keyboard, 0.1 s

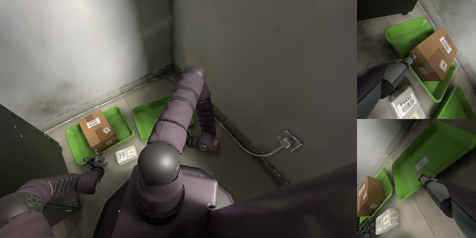R -78 918 383, -91 31 -27, -4 58 81, 31, tips 61 119 83, 27 159 110, 4 170 117, -18 161 111, -41 136 96. L -363 911 345, 50 35 79, 74 -65 -19, 32, tips 61 -118 83, 27 -159 110, 4 -170 116, -18 -161 111, -41 -134 99. Camera 1032, 0 85 52, 100 0 0

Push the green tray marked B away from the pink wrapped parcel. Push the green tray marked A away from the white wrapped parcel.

R> a4 w15 L> a3 w8 x1
